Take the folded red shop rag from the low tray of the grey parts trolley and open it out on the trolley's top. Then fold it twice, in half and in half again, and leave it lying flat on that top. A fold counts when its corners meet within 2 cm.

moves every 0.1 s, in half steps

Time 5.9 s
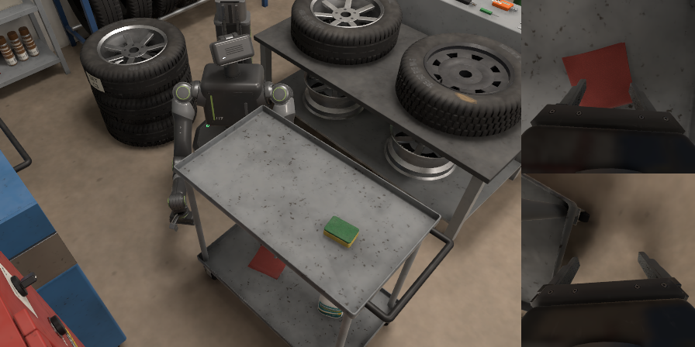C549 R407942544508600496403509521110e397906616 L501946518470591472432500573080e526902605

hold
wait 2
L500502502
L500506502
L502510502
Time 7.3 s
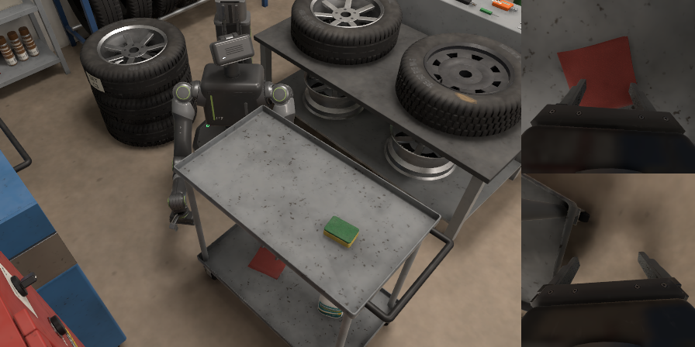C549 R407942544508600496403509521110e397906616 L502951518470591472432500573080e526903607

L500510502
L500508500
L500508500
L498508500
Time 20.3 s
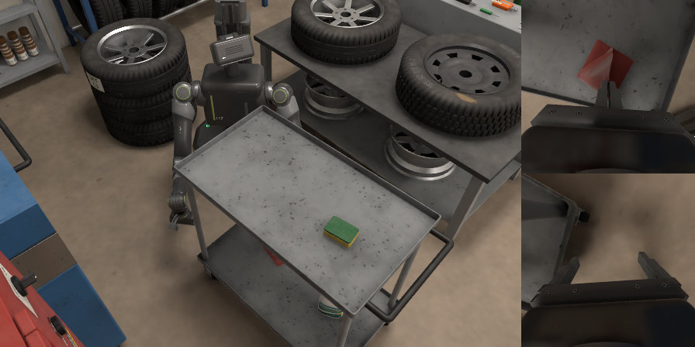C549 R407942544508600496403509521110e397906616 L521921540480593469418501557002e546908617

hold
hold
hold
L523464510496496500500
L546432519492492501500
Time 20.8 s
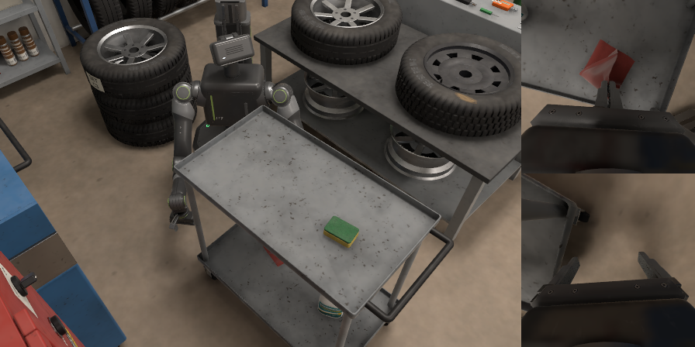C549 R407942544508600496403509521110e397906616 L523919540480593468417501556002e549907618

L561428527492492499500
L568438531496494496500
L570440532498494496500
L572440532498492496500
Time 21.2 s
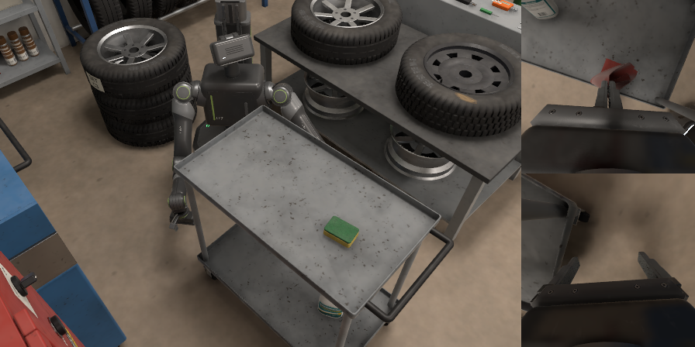C549 R407942544508600496403509521110e397906616 L538904547484591463414505551002e568897621

L572442532499492494500
L572444534501492494500
L574450536505494493500
L579458540509494493500
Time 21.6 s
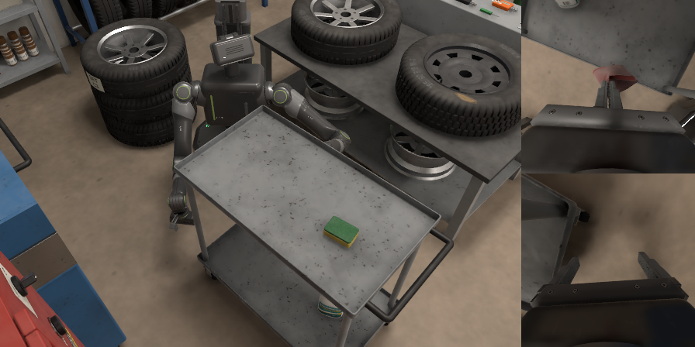C549 R407942544508600496403509521110e397906616 L557891555491593464411509545002e586882629

L581466541513492492500
L581470541515494492500
L568474537515496492500
L552480530511496495500
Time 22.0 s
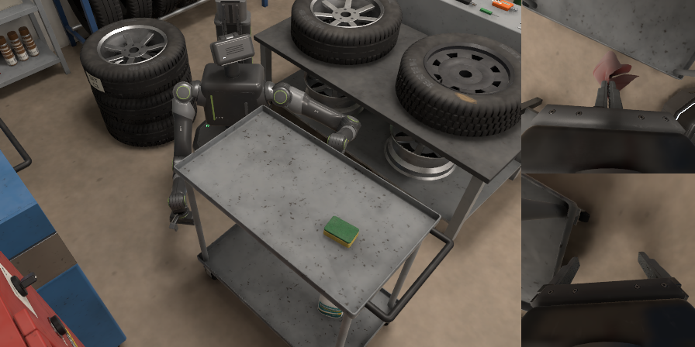C549 R407942544508600496403509521110e397906616 L573885563498596474410509542002e597867637

L528488517506496497500
L509494505502498498500
hold
hold
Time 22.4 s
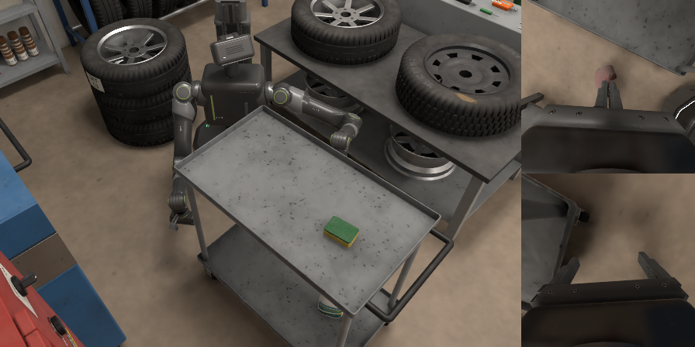C549 R407942544508600496403509521110e397906616 L576884564499597476409509541002e598864639

hold
hold
hold
hold
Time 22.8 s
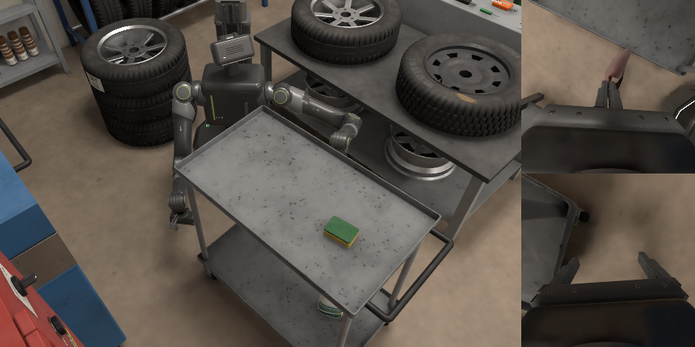C549 R407942544508600496403509521110e397906616 L576884564499597475409509541002e598864639

hold
hold
hold
hold
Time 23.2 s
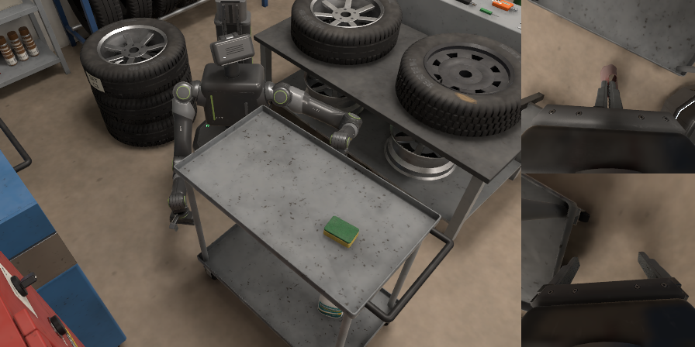C549 R407942544508600496403509521110e397906616 L576884564499597475409509541002e598864639

L500496502
R500494500 L500492502
R500486500e500486498 L500486502e498492496
R498478500e500476500 L498478502e498484496
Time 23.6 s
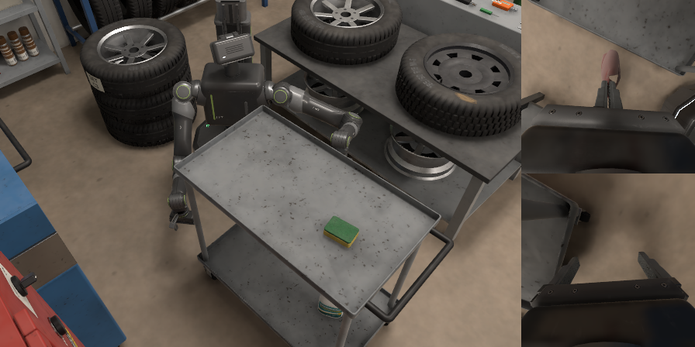C549 R407941544508600496403509521110e397905616 L576883564499597476409509541002e598863639

R498472502e500470500 L498470502e496478496
R500468502e500466500 L500466502e498472496
R500460500e502460498 L500458502e498466496
R500452500e500458498 L498452502e497462494
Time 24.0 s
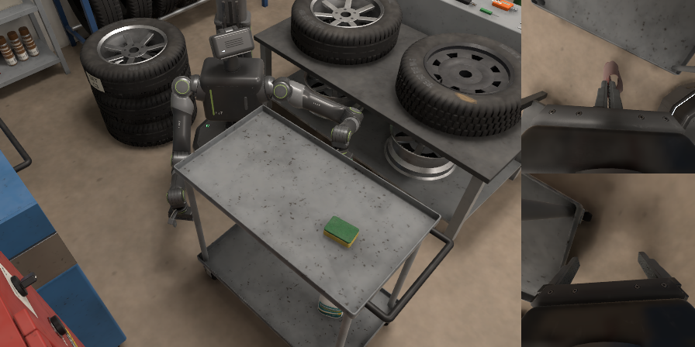C549 R407933544508600496403509521110e397897616 L576875565499597476409509541002e598855639

R500448502e500458496 L498448502e497462492
R500456502e500460498 L500454502e497466494
R498462500e500460498 L500462502e498468496
R498462500e500460498 L498462502e496468496
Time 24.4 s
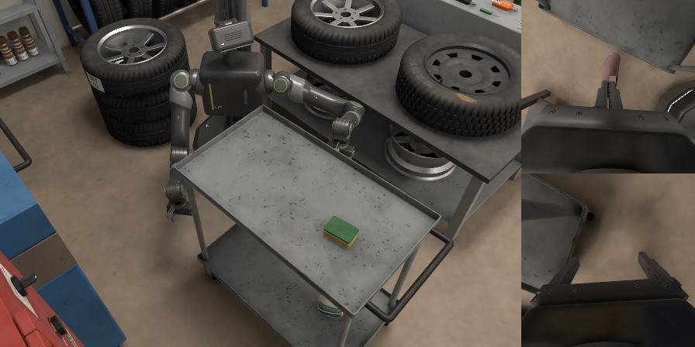C549 R407922544508600496403508521110e397889616 L576864565499597476409509541002e598846639

R500460502e500460498 L498460502e495468494
R500462502e502460500 L500460500e495468494
R500462502e502458500 L500460500e496466496
R500458502e500456498 L498456502e498464496
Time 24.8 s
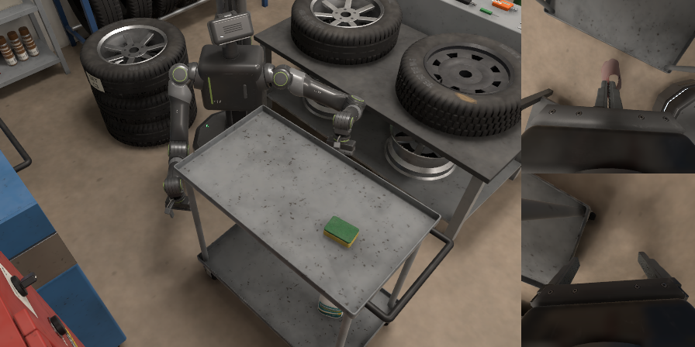C549 R407914544508600496403509521110e397880616 L576856564499597476409509541002e598837638

R498456500e500458498 L498454504e498464496
R498458500e500460498 L500458502e497466494
R500460500e502460498 L500460502e495468494
R500464502e502462500 L498464502e496470496
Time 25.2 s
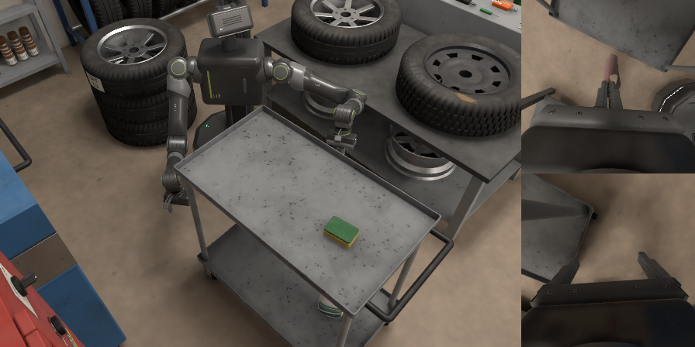C549 R407905544508600496403509521110e397871616 L576847565499597476409509541002e598829638

R500462502e502460498 L498460502e495468494
R498460502e500460498 L498458502e495466494
R498460500e500458498 L498458502e497466494
R498462500e502458498 L500460502e496468496
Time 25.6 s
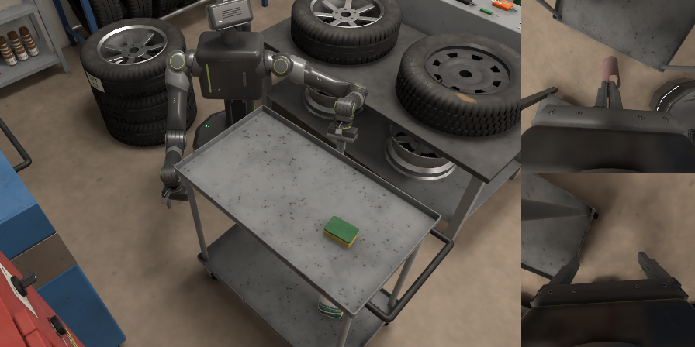C549 R407896544508600496403509521110e397862616 L576838564499597476409509541002e598820638

R500460502e502458498 L500462502e496468496
R500458502e502458498 L498458502e495466494
R500460502e502458498 L498458502e495466494
R498458500e500458498 L498456502e497466494
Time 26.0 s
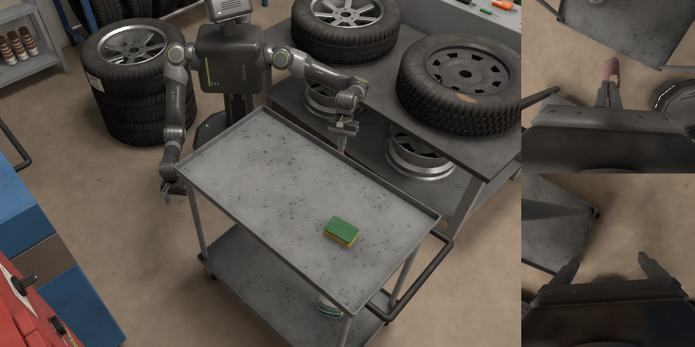C549 R407887544508600496403509521110e397854616 L576829564499597476409509541002e598811639

R498460500e500458498 L500458502e497468494
R500458502e502458498 L500458502e497466494
R500458502e502458498 L498458502e495466494
R498460502e500458498 L498458502e495466494
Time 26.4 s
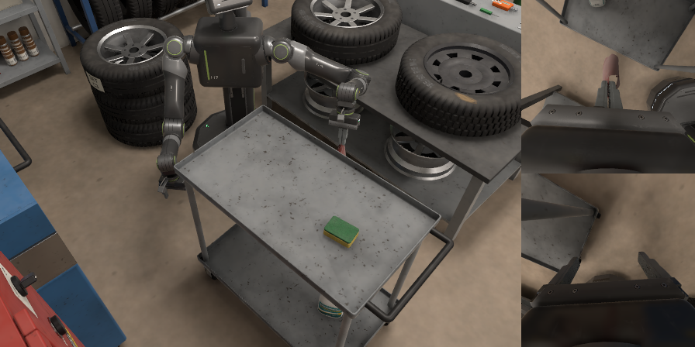C549 R407878544508600496403509521110e397845616 L576820564499597476409509541002e598802638

R498462500e500458498 L498460502e496466496
R498460502e502458498 L498460502e498466496
R500456502e502458498 L498456504e497464494
R500458502e502458498 L500456504e497466494
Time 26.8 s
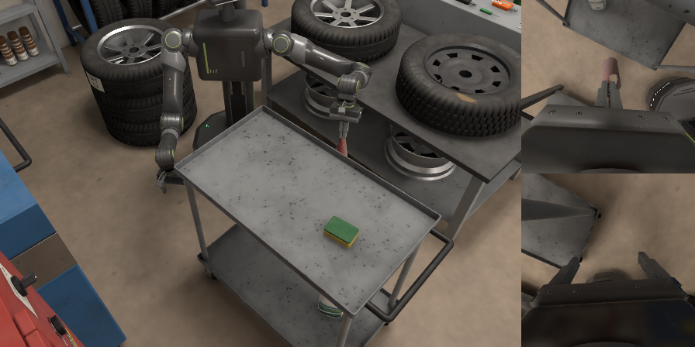C549 R407870544508600496403508521110e397836616 L576813564499597476409509541002e599793639

R500460500e502458498 L500460502e495468494
R498460500e500458498 L498460502e495468494
R498462502e500458498 L498460502e495468494
R498466502e502460500 L498464502e496470496
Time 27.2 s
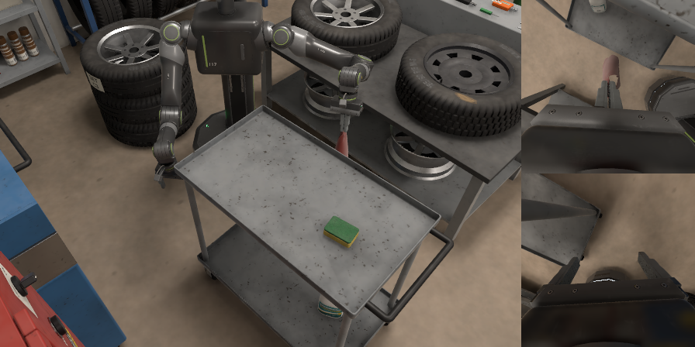C549 R407861544508600496403509521110e397827616 L576803564499597475409509541002e599784639

R500474502e502462500 L498474502e496476496
R500482502e502474500 L498480502e496486496
R498488502e500486498 L498486502
hold
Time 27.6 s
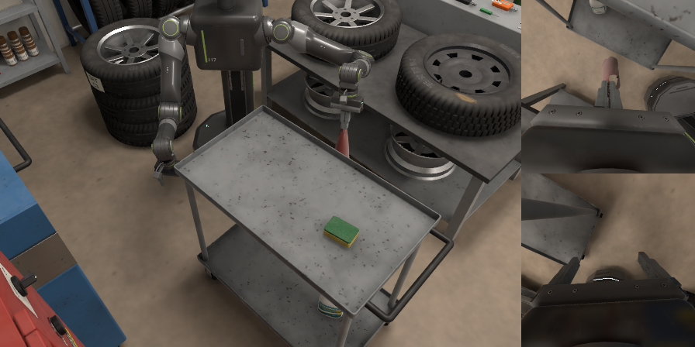C549 R407858544508600496403509521110e397822616 L576800564499597476409509541002e598780639

L500496502
hold
hold
hold
hold
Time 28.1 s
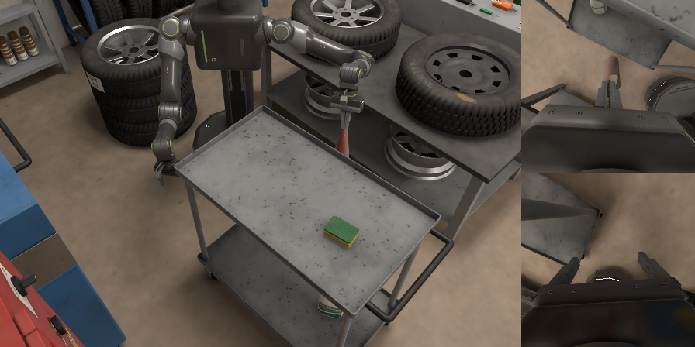C549 R407858544508600496403509521110e397822616 L576800564499597475409509541002e598779639

R500496500 L498494502
R500488500e502488496 L498486502e495496492
R498480502e502478498 L498478504e495488494
R498472502e500472498 L498472504e495480494
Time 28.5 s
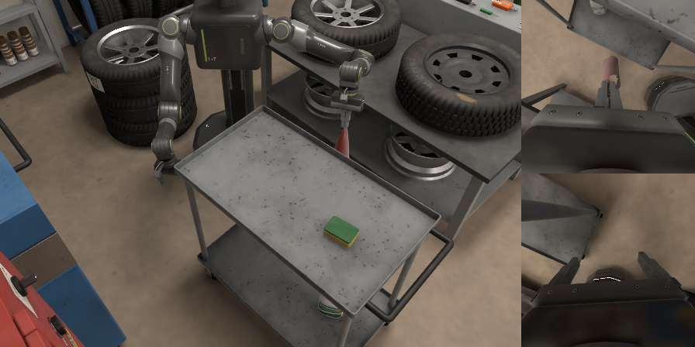C549 R407855543508600496403509521110e397819616 L576797564499597476409509541002e599777639

R498468502e502466498 L498468504e495476494
R498462502e502460496 L498460502e495470492
R498454502e502456496 L498454502e495466492
R500448502e499454494 L498448502e495462491
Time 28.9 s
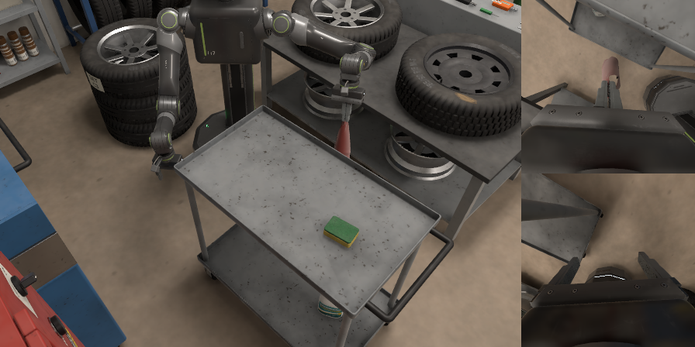C549 R407847544508600496403508521110e397812616 L576789564499597476409509541002e599769639

R500452502e501456494 L500450502e497462492
R498458502e502458496 L500456504e495466494
R498462502e502458496 L498460504e495468494
R498460502e502458496 L498460502e495470492
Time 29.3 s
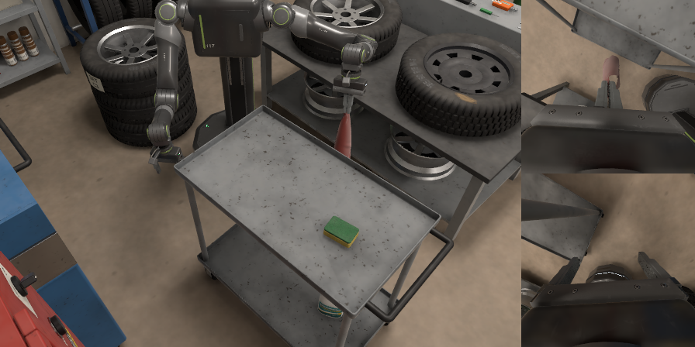C549 R407837544508600496403508521110e397803616 L576779564499597476409509541002e599760639

R500462502e502458498 L498462502e495470492
R500460502e502458498 L498460502e495468494
R498458502e502456496 L498456504e495466492
R498458502e500456496 L498456504e495466492
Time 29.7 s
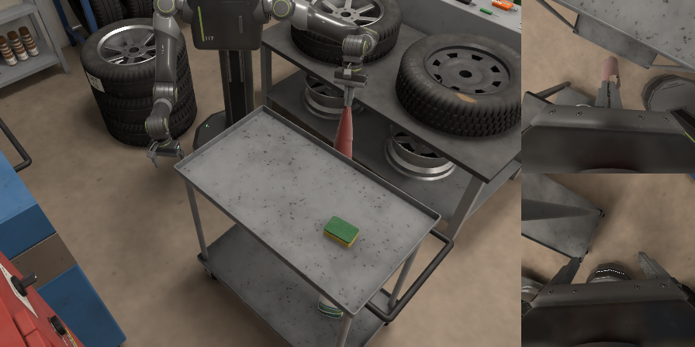C549 R408828544508600496403508521110e397794616 L576771564499597476409509541002e599751639

R498458502e502456496 L498456502e495468492
R498460502e502456496 L498458502e495468492
R498460502e502456496 L498460502e495468494
R498458502e502456496 L498458504e495466494
